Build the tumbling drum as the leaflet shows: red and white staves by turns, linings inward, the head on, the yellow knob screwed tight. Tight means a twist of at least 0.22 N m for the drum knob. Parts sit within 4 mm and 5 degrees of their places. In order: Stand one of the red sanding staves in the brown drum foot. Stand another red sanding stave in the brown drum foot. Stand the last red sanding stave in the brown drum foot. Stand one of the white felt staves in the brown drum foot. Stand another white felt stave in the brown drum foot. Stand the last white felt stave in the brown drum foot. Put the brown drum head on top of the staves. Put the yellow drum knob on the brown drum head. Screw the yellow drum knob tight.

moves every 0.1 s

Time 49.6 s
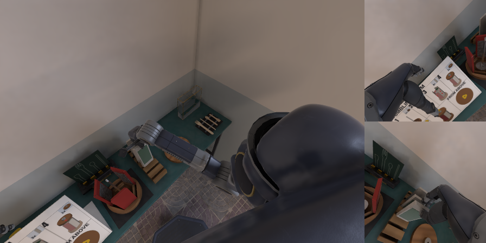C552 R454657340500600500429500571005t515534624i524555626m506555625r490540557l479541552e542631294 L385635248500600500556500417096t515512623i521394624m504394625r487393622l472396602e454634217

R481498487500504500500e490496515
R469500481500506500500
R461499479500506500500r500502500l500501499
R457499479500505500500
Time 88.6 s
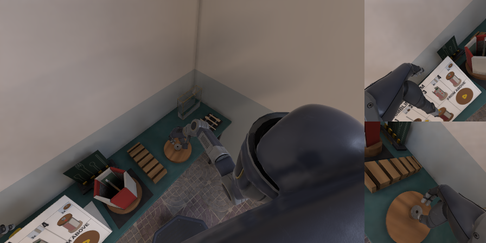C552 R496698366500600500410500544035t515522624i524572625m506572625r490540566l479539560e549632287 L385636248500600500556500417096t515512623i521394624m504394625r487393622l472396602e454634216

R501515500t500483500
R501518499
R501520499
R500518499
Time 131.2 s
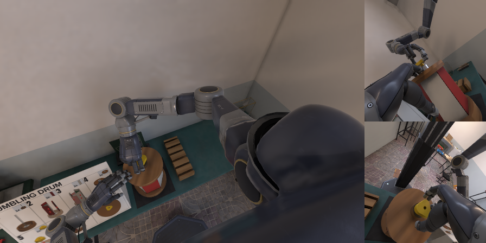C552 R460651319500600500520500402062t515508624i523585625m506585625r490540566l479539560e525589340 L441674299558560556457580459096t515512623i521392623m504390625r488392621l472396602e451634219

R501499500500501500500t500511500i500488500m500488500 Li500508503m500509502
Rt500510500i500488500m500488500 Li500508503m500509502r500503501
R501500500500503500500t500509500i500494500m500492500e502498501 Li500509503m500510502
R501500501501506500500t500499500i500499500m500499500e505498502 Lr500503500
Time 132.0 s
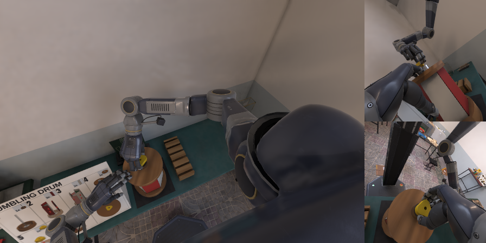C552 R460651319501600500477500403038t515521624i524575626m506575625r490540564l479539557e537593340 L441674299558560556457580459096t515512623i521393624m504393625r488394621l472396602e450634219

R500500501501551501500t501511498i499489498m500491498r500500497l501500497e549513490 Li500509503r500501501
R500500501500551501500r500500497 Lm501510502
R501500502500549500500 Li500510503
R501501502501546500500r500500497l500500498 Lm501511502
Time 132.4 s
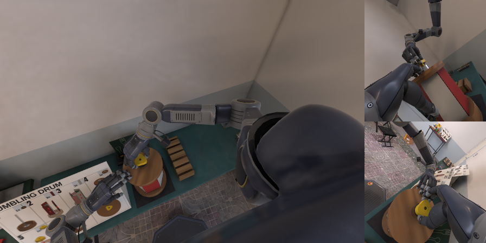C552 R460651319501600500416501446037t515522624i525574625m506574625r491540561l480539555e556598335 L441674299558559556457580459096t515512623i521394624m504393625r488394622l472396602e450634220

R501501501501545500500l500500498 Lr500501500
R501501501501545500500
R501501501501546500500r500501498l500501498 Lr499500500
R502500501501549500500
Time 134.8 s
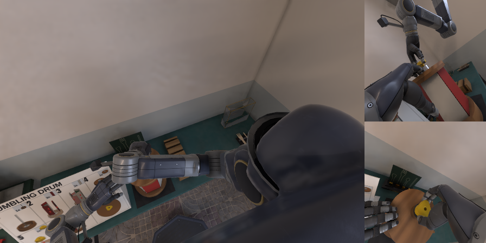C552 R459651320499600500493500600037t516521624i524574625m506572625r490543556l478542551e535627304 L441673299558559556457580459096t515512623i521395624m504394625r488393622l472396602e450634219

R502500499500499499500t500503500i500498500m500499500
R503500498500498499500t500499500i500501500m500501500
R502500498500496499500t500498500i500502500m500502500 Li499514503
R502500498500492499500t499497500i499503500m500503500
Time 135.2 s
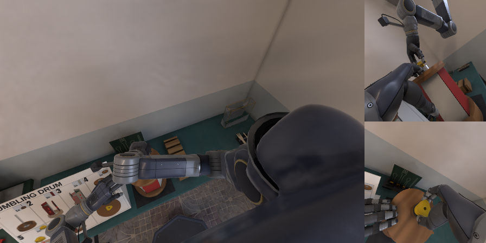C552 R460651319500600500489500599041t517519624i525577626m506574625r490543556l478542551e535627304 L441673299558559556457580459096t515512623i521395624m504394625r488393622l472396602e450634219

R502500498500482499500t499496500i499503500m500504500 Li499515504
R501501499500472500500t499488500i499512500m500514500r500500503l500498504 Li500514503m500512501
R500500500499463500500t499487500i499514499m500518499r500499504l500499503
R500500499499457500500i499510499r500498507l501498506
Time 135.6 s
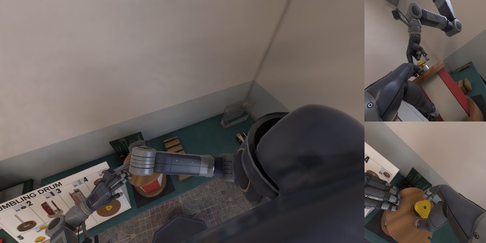C552 R460652319501600500445501583066t515508624i524589625m506589625r490542559l478540554e546628301 L441673299558559556457580459096t515512623i521395624m504395625r488393622l472396602e450634220

R499500500500454500500i500503500m500504500r500499504l500500503 Lm500511501
R499500500500452500500i500499500r500500504l500500503
R500500499499451500500m500497500r500500502l500500502
R501500499499451500500i500499500m500498500r500500502
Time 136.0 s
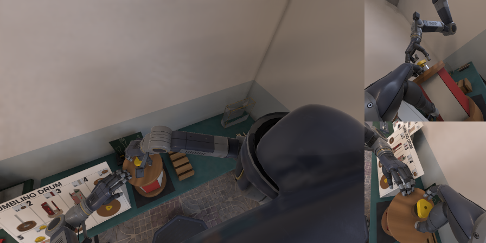C552 R460652319502600501403501524070t515505624i524590625m506590625r490541564l478540558e559619313 L441673299558559556457580459096t515512623i521395624m504395625r488393622l472396602e450634220

R501499500499451500500r500500502 Lm500510501
R500499500498451500500r500500502l500500501 Lm500510502
R499498501498451501500r500499501
R498498500499451501500r500499501 Lm500509502
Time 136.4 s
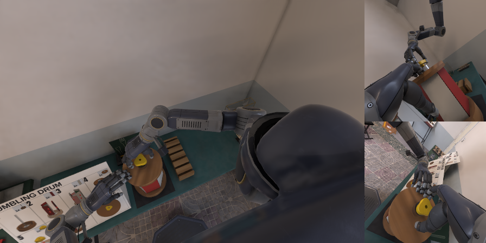C552 R460652319501600501413501451069t515505624i524589625m506589625r490541566l478540559e559602331 L441673299558559556457580459096t515512623i521395624m504394625r488393622l472396602e450633219

R498498499499450500500l501499501
R498498499499450500500
R498499499499450500500
R499500499500450500500
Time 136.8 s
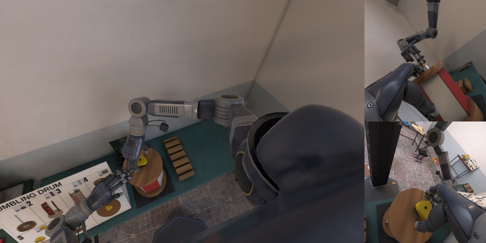C552 R460652319501600500472500404069t515505624i524589625m506589625r490540566l479539560e541596338 L441673299558559556457580459096t515512623i521395624m504394625r488393622l472396602e450634219

R500499499500451500500e450481507
R500499499499451500500e450475505
R499500500500451500500
R499500500500451500500e455483493
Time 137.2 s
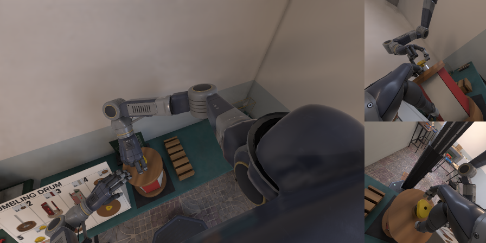C552 R460652319500600500546500411069t515505624i524589625m506589625r490540566l479539560e520587340 L441673299558559556457580459096t515512623i521395624m504394625r488393622l472396602e450634219

R500500499500451500500 Li499514503m500509501
R500499499500452500500
R500499499500459500500e474488492
R500500500500468500500
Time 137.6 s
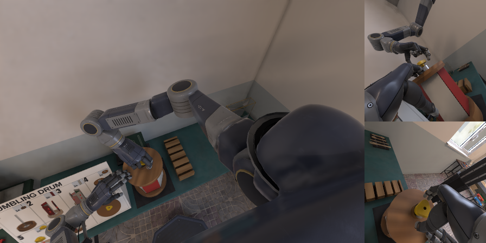C552 R460651319500600500591500459069t515505624i524589625m506589625r490540566l479539560e506581337 L441673299558559556457580459096t515512623i521395624m504394625r488393622l472396602e450633219

R501500500500482499500
R501500500500494499500
R500500500
hold
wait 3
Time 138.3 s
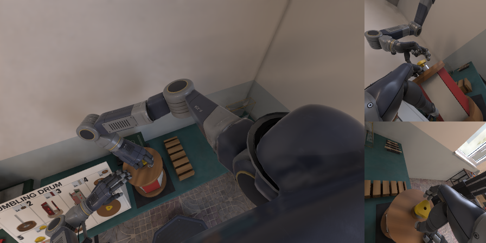C552 R460651319501600500595499469069t515505624i524589625m506589625r490540566l479539560e503580335 L441673299558559556457580459096t515512623i521395624m504394625r488393622l472396602e450634219

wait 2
R500501500t500508500i500493500m500493500
R499501500500501501500t500513500i500487500m500488500
Rt500513500i500488500m500488500
R500500499500501501500t500511500i500488500m500488500
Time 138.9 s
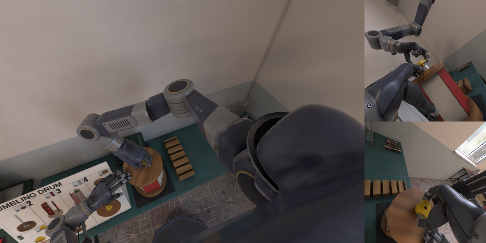C552 R460652319500600500595500468046t515517624i524578625m506578625r490540566l479539560e503580336 L441673299558559556457580459096t515512623i521395624m504394625r488393622l472396602e450634219

R500500499500503500500t500510500i500488500m501488500
R500500500500506500500t500509500i500501500m501498500
R499500500501516501500t500500499i499499499 Lm500508502
R499500500501528501500t501506499i499497499m500497498r500500498l500501498e512506505
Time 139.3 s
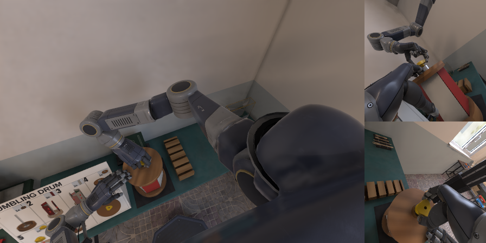C552 R460652319499600501587501451041t514520624i524577625m507576626r490540566l479539560e505582336 L441673299558559556457580459096t515512623i521395624m504394625r488393622l472396602e450634219

R500500500500539500500t502509498i498491499m499492498r500500497l501500497
R500500500499546500500t502511498m499492498e531512509
R500500500499549501500t502512498i498489499m499490498r500500497l501500497
R500500500500549501500m500492498r500500497e543514508
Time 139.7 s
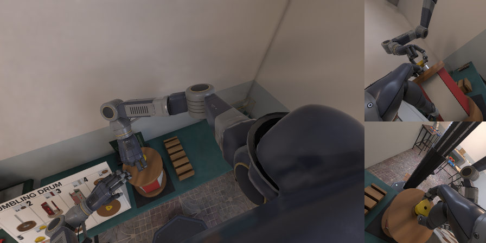C552 R460652319500600500534500406039t516521624i524575626m506574625r490540563l479539556e518587340 L441673299558559556457580459096t515512623i521395624m504393625r488393622l472396602e450633219

R500500500500549500500i499490498l500500498
R500501500500550500500t501512498r500500497l500500498e549516500
R500501501500550501500i499491498l500500498 Li500514504m501509501
R500501501501549501500e550515492
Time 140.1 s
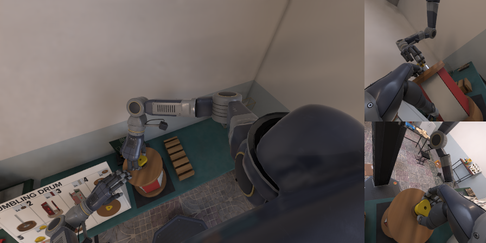C552 R459652319500600500460500409038t515521624i525575625m506574625r491540559l479539554e540594340 L441673299558559556457580459096t515512623i521395624m504393625r488393622l472396602e450633219

R500501501501549500500r500501498l500501498
R500501501500549500500 Li500514503
R500501501500548500500e536510485
R501501500501546500500r499501498l500501499
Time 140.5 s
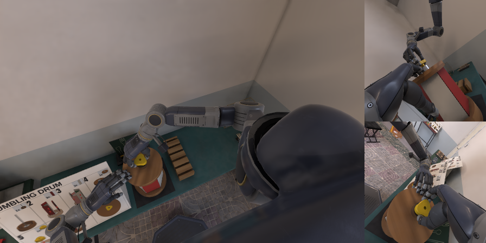C552 R459652319500600500408500460038t516521624i525575625m506574625r491541558l479540552e557599334 L441673299558559556457580459096t515512623i521395624m504394625r488393622l472396602e450634220

R501501500501544500500
R501501500501544500500
R500501499501546500500e500541462 Li500514504
R500501500500548500500r500502499l500501499
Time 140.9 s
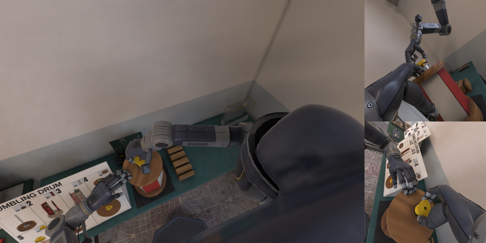C552 R459652319500600500404500528038t515521624i525574625m506573625r490541556l478541551e562611322 L441673299558560556457580459096t515512623i522394624m504393625r488393622l472396602e450633220

R501500500500541500500 Li499514503m500509501
R501501500501528500500
R500501500501519500500t501510498i498492499m500495499
R501500500500516499500t501509498i498493499m500496499
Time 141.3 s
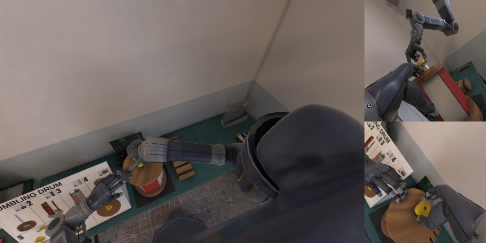C552 R459652319499600500424499565038t515520624i525574625m506573625r490543556l478542550e556623309 L441673300558560556457580459096t515512623i521395624m504394625r488393622l472396602e450634220

R501501499500516499500t501511498m500495499 Li499515504m500509501
R501501499501517500500t500508499i499494499m501496499
R500500499500523500500t500510498i499493499e480509487 Li500514503
R501501500500534499500t501511498i499492499m500495499e469506495
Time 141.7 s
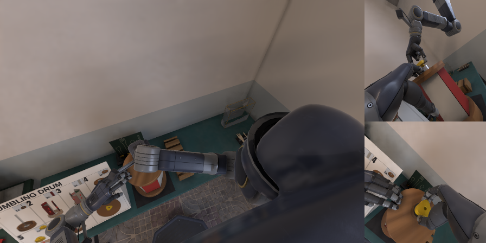C552 R459652319499600500450500586038t515520624i525574625m506573625r490543556l478542550e549627303 L441673299558559556457580459096t515512623i521395624m504394625r488393622l472396602e450634220

R501501499500538499500t501508499i498494499m500496499
R500500499500534500500t501510499i498493499e467499503 Lm499508502
R500500499500525500500t501511498i498492499m500495499
R501500499500512500500t501510498i498493499m500496499
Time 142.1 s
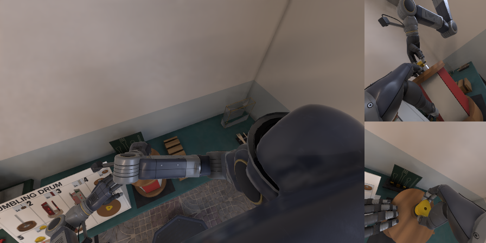C552 R459652319499600500492500600038t515521624i525574626m506573625r490543556l478542550e536627304 L441673299558560556457580459096t515512623i521395624m504393625r488393622l472396602e450633220

Rt501508499 Li499514504
hold
Rt501509499 Li499515504
Rt501511498i498492499m501495499 Li499514503m500509501
Rt501507499i499495499m500497499 Lm500510501
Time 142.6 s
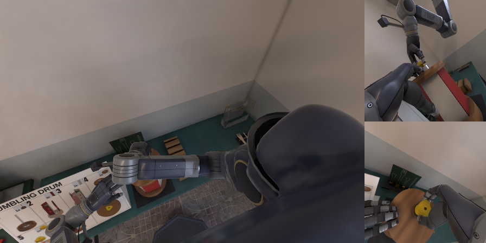C552 R460652319499600500493500600038t515521624i524575626m506573625r490543556l478542550e535627304 L441673299558559556457580459096t515512623i521394624m504393625r488393622l472396602e450634220

R500500499500499499500t500501500i500499500m500499500 Li500514503
R500501499500498499500t500498500i500501500m500501500
R500501499500495500500t500497500i500502500m500503500
R500500499500489500500t500496500i500504500m500504500 Li500514503
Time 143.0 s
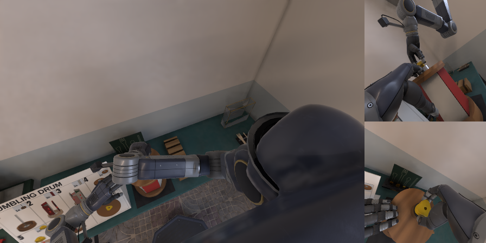C552 R459652319500600500490500599041t515519624i525576626m505575625r490543556l478542550e535627304 L441673299558559556457580459096t515512623i521395624m504394625r488393622l472396602e450634220

R500500499500479500500t500494500i500506500m500507500r500499501l500499501
R501500499500469500500t500487500i499513500m501515500r500499502l501497503 Li500515504m501509502
R501499499499462500500i499510500m501516500r500498506l500499504
R500499500499457500500m501509500r500499504l501498504
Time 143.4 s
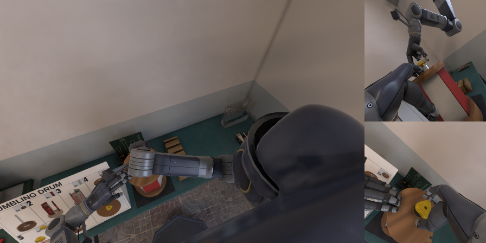C552 R460652319501600500448501585065t515508625i524588626m506589625r490542558l478540553e547628300 L441673299558559556457580459096t515512623i521395624m504394625r488393622l472396602e450634220

R499500500500453500500m500501500l500499505 Li500514503m500509501
R500500500500452500500r500498503
R501500500499451500500m500498500r500498503l500500504
R501500500499451500500r500499503l501500502
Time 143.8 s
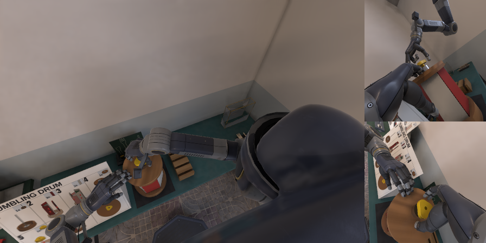C552 R459653319501600500404501528069t515505624i524589626m506590625r490539563l478539558e560618314 L441673299558559556457580459096t515512623i521395624m504394625r488393622l472396602e450633220

R501499500499451500500r500500502
R500499500499451500500
R498498500499451501500r500501502
R498498500499451501500
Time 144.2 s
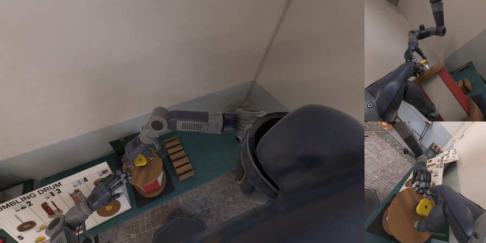C552 R460653319501600501411501455069t515505624i524589626m506590625r490539565l479539559e558602331 L441673299558559556457580459096t515512623i521395624m504394625r488393622l472396602e450634219

R499498500499451500500
R498499499499450500500
R498499499499450500500 Li499514503m500508501
R499499499499451500500e450482510
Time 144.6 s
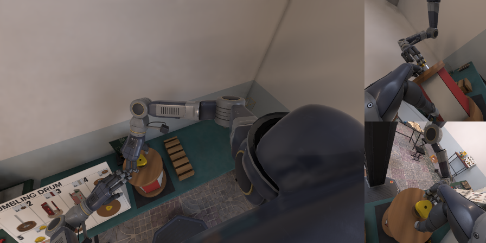C552 R460652319500600500467500406069t515505624i524589626m506590625r490540566l479539559e540596338 L441673299558559556457580459096t515512623i521395624m504394625r488393622l472396602e450634219

R500499499500451500500
R500499499500451500500e450478502 Li499515504
R500500499500451500500
R499500500500451500500e456482493 Li499514503
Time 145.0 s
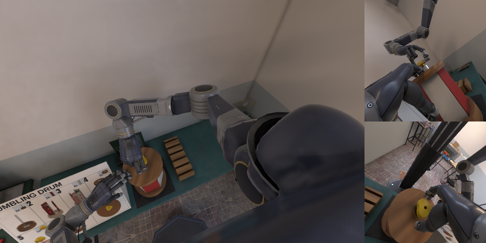C552 R460652319500600500541500409069t515505624i524589626m506590625r490540566l479539559e519587340 L441673299558559556457580459096t515512623i521395624m504393625r488393622l472396602e450634219

R500500499500451500500 Li500514503
R500499499501454500500
R500500500500462500500e476489492
R500500500500472500500
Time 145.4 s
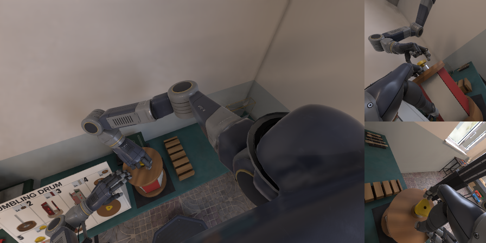C552 R460652319500600500589500455069t515505624i524589626m506590625r490540566l479539559e505581336 L441673299558559556457580459096t515512623i521395624m504393625r488393622l472396602e450634219

R501500500500486500500
R501500499 Lm500509502
hold
R500500499501500500500
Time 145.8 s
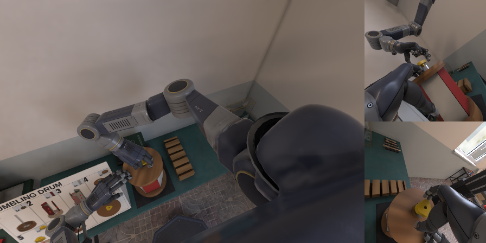C552 R460652319500600500594500467069t515505624i524589626m506590625r490540566l479539559e503580335 L441673299558559556457580459096t515512623i521395624m504393625r488393622l472396602e450634219

hold
R500500500500500500500t500505500i500496500m500495500
R501499500t500512500i500490500m500488500
R501499500500501500500t500512500i500489500m500488500
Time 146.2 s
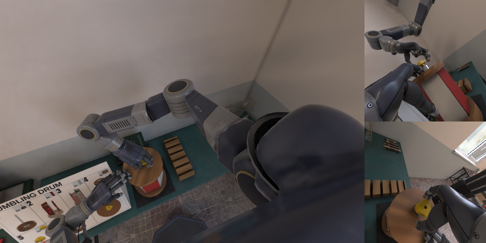C552 R460652319500600500594500467061t515509624i524585626m506585626r490540566l479539559e503580335 L441673299558559556457580459096t515512623i521395624m504393625r488393622l472396602e450634219

R501499500500502500500t500511500i500489500m500488500
R501500500500502500500t500510500i500488500m500488500 Lm500509501
R500500500500503500500t500509500i500487500m500500499
R500500500500506500500t500499500i500498499m500498499 Li499514504
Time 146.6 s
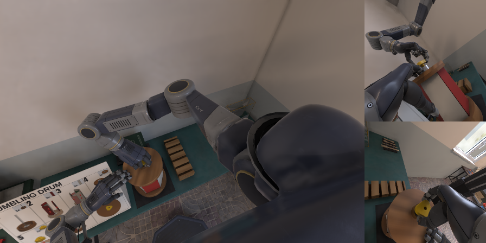C552 R460652319501600500593499464040t515519625i524574626m506576626r490540566l479539559e504581336 L441673299558559556457580459096t515512623i521395624m504394625r488393622l472396602e450634219

R499500500500517500500t500504499i499498499m500496498r500500499
R499500500500529501500t501509498i499496498m500492498r500500497l500500498e514506506 Li500514503
R500500499500540501500i499494499l501500497
R500500499501547500500t500509498i499493498r500500497e532512509
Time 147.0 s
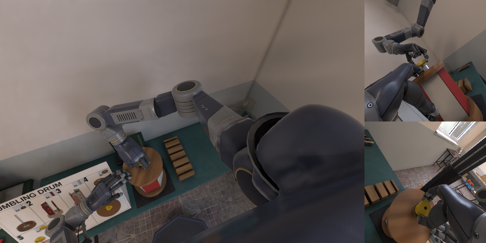C552 R460652319500600500571500429039t515521624i525574625m506575625r490540564l479539558e511584338 L441673299558559556457580459096t515512623i521395624m504394625r488393622l472396602e450634219

R500500500500549500500t500510498i498492498m500492498r500500497l501501497
R500500500500549501500i498492499r500500497e544514507 Li500515504
R499500500501549501500t501510498r500500497l500500498 Li500514503
R499500500500549501500r500500497l500500498e549515500 Li500514504
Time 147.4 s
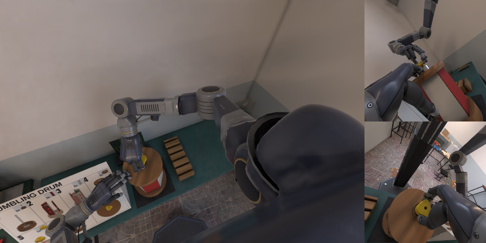C552 R460652319501600501503501400038t515521624i524574625m506575625r490540560l479540555e529590341 L441673299558559556457580459096t515512623i521395624m504394625r488393622l472396602e450634219

R500500501500549501500l500500498 Li500514503
R500500501501549500500
R500500501501550500500r499501498l500501498e546512489
R500501501501549501500
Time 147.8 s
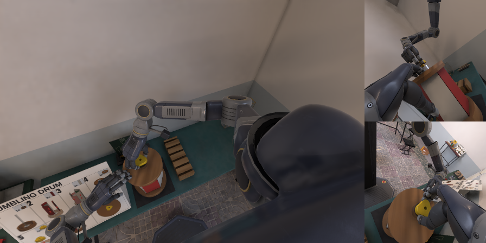C552 R460652319501600500433501425038t515521624i524574626m506575625r490540558l479540552e550597337 L441673299558559556457580459096t515512623i521395624m504394625r488393622l472396602e450634220

R501501501501547501500
R501501501501546500500r500501499l500501499
R501501501501545500500
R501501501501544500500
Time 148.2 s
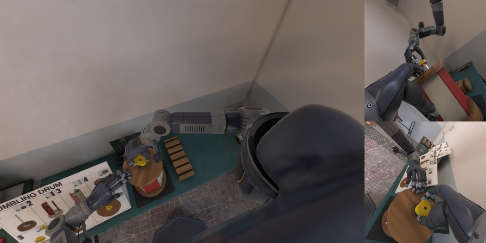C552 R459652319500600500401500487038t515521624i524574626m506574625r490541556l478541551e562603330 L441673299558559556457580459096t515512623i521395624m504394625r488393622l472396602e450634220

R501501501501546499500r500502499
R501501501501548499500
R501500501501550500500
R501500500501550500500
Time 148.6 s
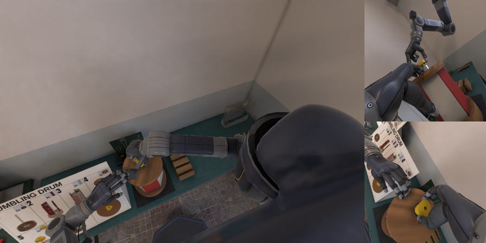C552 R459652319500600499417500556037t516521624i525574626m506574625r490543556l478541551e557621312 L441673299558559556457580459096t515512623i521395624m504394625r488393622l472396602e450634220

R501500500501548499500e461525468
R501501500501546499500e459512486
R502500500501541499500e461503499 Lm501508502
R502500499501533499500
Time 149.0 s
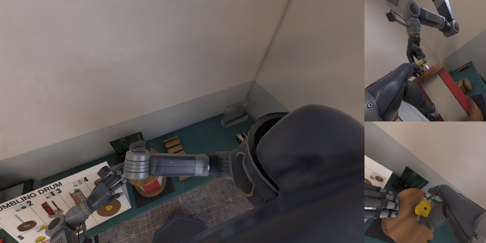C552 R460652319500600500473500596037t516521624i525574626m506573625r490543556l478541551e541627304 L441673299558559556457580459096t515512623i521395624m504393625r488393622l472396602e450634220

R501500499501522500500
R501500499500509500500 Li499515504m500509502
Rt498510498m500495499
Li499514503
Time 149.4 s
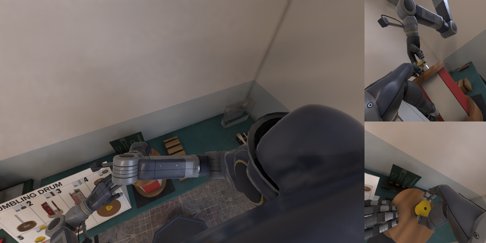C552 R460652319500600501493499600037t516521624i525574626m506573625r490543556l478541551e535627304 L441673299558559556457580459096t515512623i521394624m505393626r488393622l472396602e450634219

Li499514503
R501500500500500500500 Lm499510501
hold
Rt498512498i498490498m500492499 Li499515504
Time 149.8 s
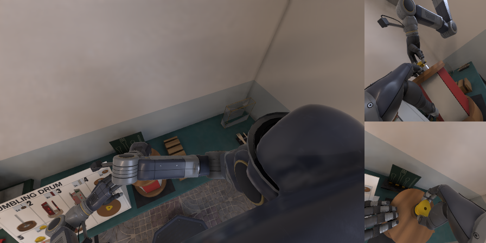C552 R460652319499600501494499600037t516521624i525574626m506573625r490543556l478541551e535627304 L441673299558559556457580459096t515512623i521395624m504393625r488393622l472396602e450634220

hold
Rt499507499i499494499m500496499 Li499514503
R501500499499498499500t500501500i500499500m500500499
R501500499499496499500t500499500i500502500m500502500
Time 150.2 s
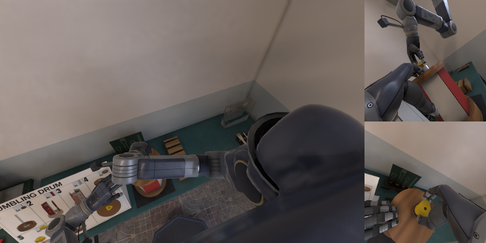C552 R460652319500600500493500600038t516520624i525574626m506573625r490543556l478541551e535627304 L441673299558559556457580459096t515512623i521395624m504393625r488393622l472396602e450634219

R501500499500494499500t500498500i500503500m500503500
R501500499500488499500t499497500i499504500m500504500 Li500515504
R500500499499477500500t499494500i499507500m500507500r500499501l500499501 Lm501510501
R500501499499466500500t499486500i499515499m501516500r500499502l501497503
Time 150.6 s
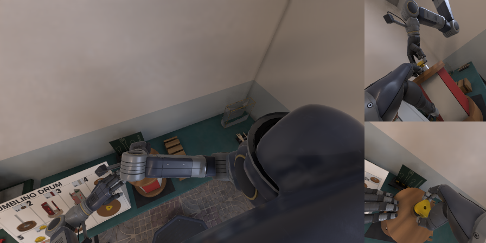C552 R460652319501600500467501595049t516516624i525581626m506580625r490542556l478541551e540628303 L441673299558559556457580459096t515512623i521395624m504394625r488393622l472396602e450634220

R500500499499459500500i499511500r500498506l500499504e535503486 Li500514503
R499499500500456501500m501508500r500499504l500499503
R499499500500452501500m500501500r500497504l500501504e535483525 Lm500509501
R500500500499448500500i500499500r500498504l501499504
